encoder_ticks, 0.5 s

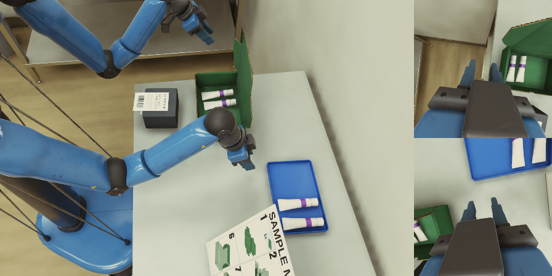R joints -10 27 97 -5 -100 10, 645 -133 975, 41 -1 -91, -2 -100 0, 37. L joints 16 17 123 8 -105 -13, 572 321 1044, 58 1 -82, -2 -100 -4, 34. Torso joints 679. Base. Camera 482 -560 1827, 5 51 -86, 100 -9 0
1933,2353,3147,1994,913,2159,37,2226,2245,3442,2144,851,1901,34,679,0,0,2048

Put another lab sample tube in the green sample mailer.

2035,2462,2925,2034,1029,2082,37,2226,2245,3441,2144,852,1901,34,679,0,0,2048
